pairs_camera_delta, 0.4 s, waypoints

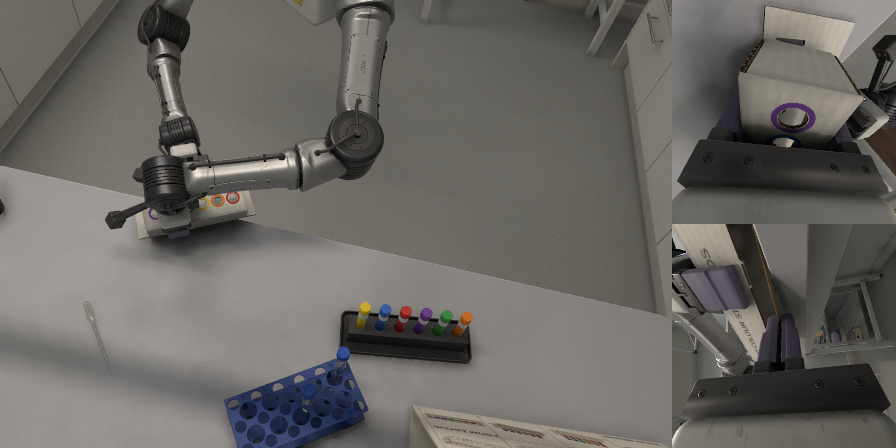R -295 -59 1165, 30 79 -53, -8 58 81, 2. L -313 -17 1096, -18 29 94, -27 -93 24, 64. Base. Camera 937, 8 -58 -81

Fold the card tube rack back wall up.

R: position x=+0 y=+2 z=+2 rotation rx=+0.7 ry=+0.2 rz=-0.1 grip=-2 | L: position x=-6 y=-6 z=+14 rotation rx=-10.5 ry=+2.7 rz=-2.9 grip=-6 | base forward=+0 left=+0 turn_left=+0.0
